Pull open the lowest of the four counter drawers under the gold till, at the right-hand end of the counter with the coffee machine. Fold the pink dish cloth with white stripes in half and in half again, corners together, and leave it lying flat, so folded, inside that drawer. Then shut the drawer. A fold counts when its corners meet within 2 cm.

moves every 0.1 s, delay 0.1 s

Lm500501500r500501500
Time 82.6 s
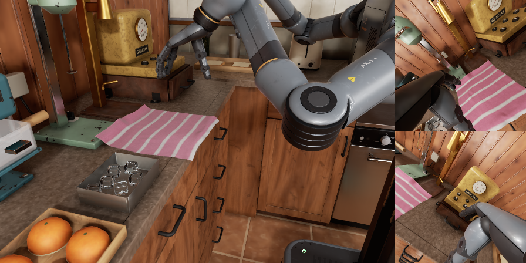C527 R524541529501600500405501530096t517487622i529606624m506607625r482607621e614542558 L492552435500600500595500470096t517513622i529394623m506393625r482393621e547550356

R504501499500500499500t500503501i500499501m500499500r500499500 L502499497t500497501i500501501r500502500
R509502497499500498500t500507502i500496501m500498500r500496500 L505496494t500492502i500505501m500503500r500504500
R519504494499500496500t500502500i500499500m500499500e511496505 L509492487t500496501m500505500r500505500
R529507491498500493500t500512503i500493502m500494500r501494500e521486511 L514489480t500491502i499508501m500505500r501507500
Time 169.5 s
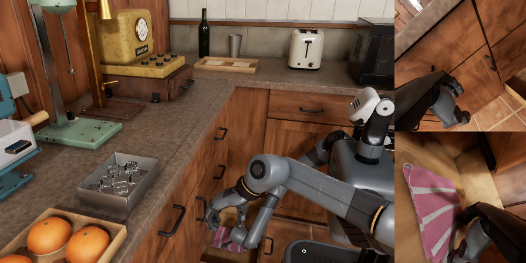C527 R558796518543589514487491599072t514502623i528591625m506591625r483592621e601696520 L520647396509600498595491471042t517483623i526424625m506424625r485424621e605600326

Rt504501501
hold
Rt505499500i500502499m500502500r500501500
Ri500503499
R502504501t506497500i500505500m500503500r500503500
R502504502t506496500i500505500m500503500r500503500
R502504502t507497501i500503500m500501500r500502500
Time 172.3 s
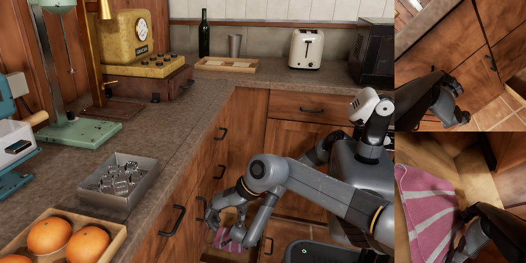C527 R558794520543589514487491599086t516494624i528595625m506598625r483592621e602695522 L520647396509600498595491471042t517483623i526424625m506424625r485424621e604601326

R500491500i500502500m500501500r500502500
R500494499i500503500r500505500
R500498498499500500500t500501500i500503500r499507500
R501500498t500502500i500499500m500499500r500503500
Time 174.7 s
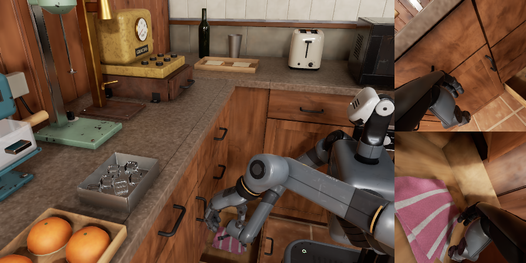C527 R558790515538592500514494599057t517511624i527583625m506586624r484585621e603696523 L520647396509600498595491470042t517483623i526424625m506424625r485424621e604600326

R501495494500516504500t500502500i500497500m500495500r500496500
R501497495500516504500t500502500i500498500m500499500
R501499495501516503500t500511500i499493500m500497500r500496500
R500502494502516503500t500502500i500498500m500496500
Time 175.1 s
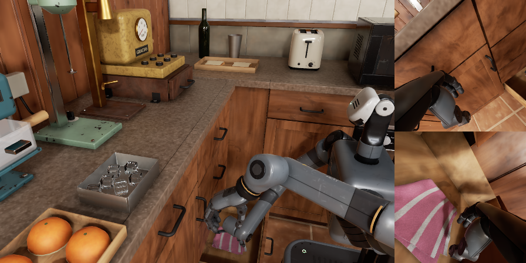C527 R559788512531595491542495591048t517516624i526579625m506583624r484580621e604697522 L520647396509600498595491471042t517483623i526424625m506424625r485424621e604601326

R500504493502517503500t500505500i500496500m500497500r500496500
R501505494502517503500t501514497i499491498m500494499
R500505494502516504500t500501500i500498500m500496500r500496500
R500506494502516504500t500501500i500499500m500498500
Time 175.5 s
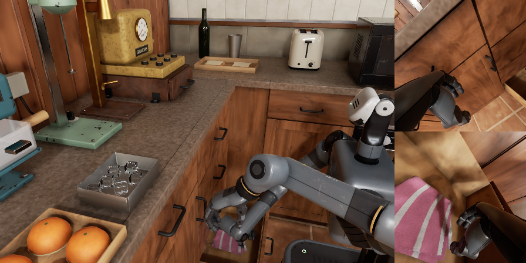C527 R559790509524596488561495579032t517526622i526572624m506577624r485577621e604699518 L520647396509600498595491471042t517483623i526424625m506424625r485424621e604601326

R501505494502515503500t499493501i500502501m500499501r500498500
R501504496502512502500m500498500
R500503497501508502500
R500501499501504501500
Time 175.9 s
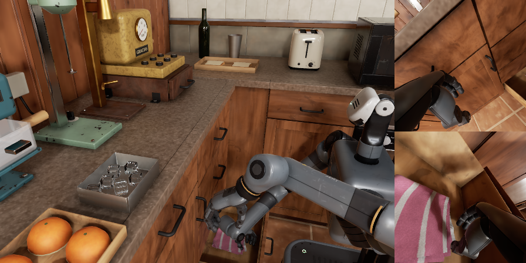C527 R558793506517598486577496564038t517520623i526574625m506575624r485575621e605700515 L520647396509600498595491471042t517483623i526424625m506424625r485424621e604601326

Re498497502
hold
hold
R500503499
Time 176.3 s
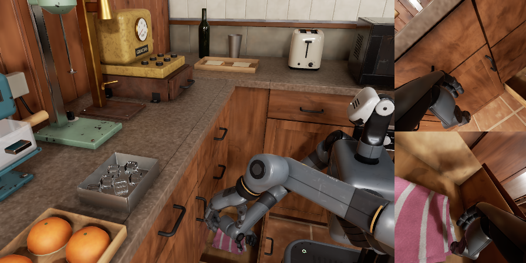C527 R558793507516598487577496563038t517520623i526574625m506574624r485575621e604700516 L520647396509600498595491471042t517483623i526424625m506424625r485424621e605600326

R499505499
R498507499
R499508500
R500506500
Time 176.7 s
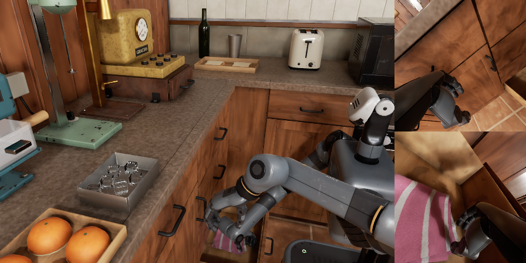C527 R558795506517598487577495563038t517520623i526574625m506574624r485575621e603700513 L520647396509600498595491471042t517483623i526424625m506424625r485424621e605600326

R500504500
R500504499
hold
Rt502499501
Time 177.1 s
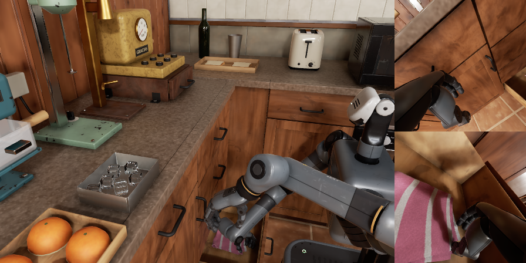C527 R558796506516598487577496563038t516520623i526574625m506574624r485575621e602700512 L520647396509600498595491470042t517483623i526424625m506424625r485424621e605600326

hold
Rt502501501i500497500m500498500r500498500
Rt502505500i500496500m500499500r501494500
Rt502516497i499490498m500496499
R502504500t503524494i499486497m500493499r500495500
Rt503522494i499487497m500492499r500496500
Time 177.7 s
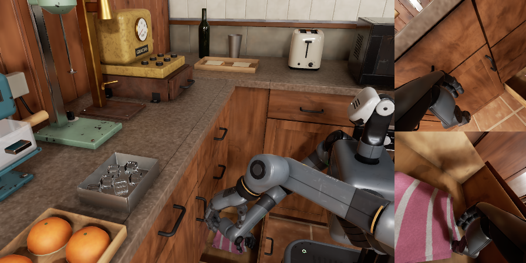C527 R557796506516598487577496563024t516530622i525568624m506571624r485569621e602700512 L520647396509600498595491471042t517483623i526424625m506424625r485424621e605600326

Rt502512496i499491498m500494499r500496500
Rt500500501i500496500r500495500
Rt499494503i500500501m500499500r500495500
Rt499493503i500501501m500500501
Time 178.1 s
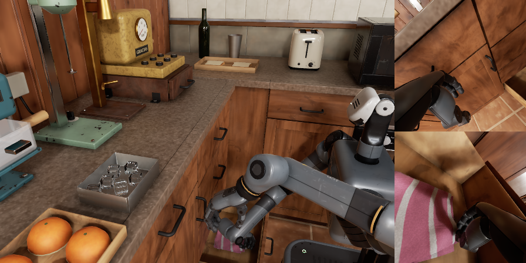C527 R558796507516598487577495563003t518543620i525560622m506564623r486563621e602700512 L520647396509600498595491471042t517483623i526424625m506424625r485424621e605600326

Rt499492502i500502501r500500499
Rt499490502i500505501m500502501r500504500
Rt499489503i501507502r499506500
Rt500491502m500502501
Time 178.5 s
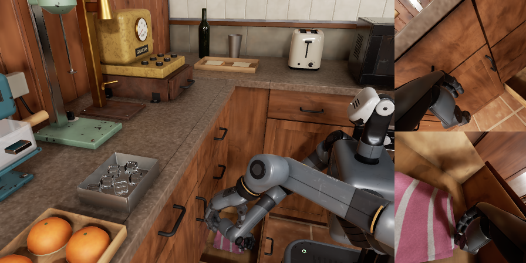C527 R558796506516598487577495563012t517534622i525561623m506565624r486564621e602700512 L520647396509600498595491471042t517483623i526424625m506424625r485424621e605600326

Rt500491502i501507502
Rt500491502i501507502
Rt501491502i501507502
Ri501507502
Rt501492501
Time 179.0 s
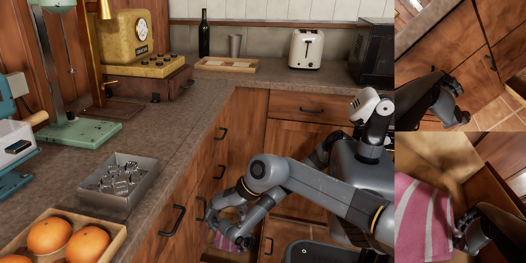C527 R557796506516598487577496563023t516527624i525566625m506567625r486567621e602700512 L520647396509600498595491471042t517483623i526424625m506424625r485424621e605600326

Ri501506501
hold
Ri501506501
Rt501500500i500501500m500499500r500496500
Rt501510498i500495499m500497499r501493500
Rt502518495i499490497m500495498
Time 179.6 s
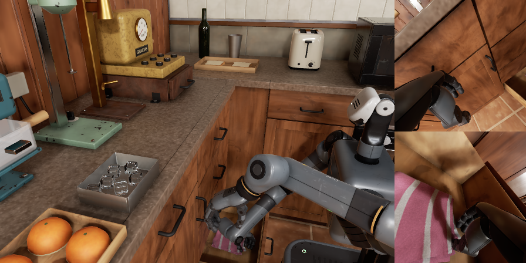C527 R558796506516598487577496563023t516527623i525567625m506566624r486564621e602700512 L520647396509600498595491471042t517483623i526424625m506424625r485424621e605600326

Rt502522493i499487496m500494498
Rt503522491i499485495m500493497
Rt502516493i499489496m500494498r500498500
Rt502512495i499490497m500495499
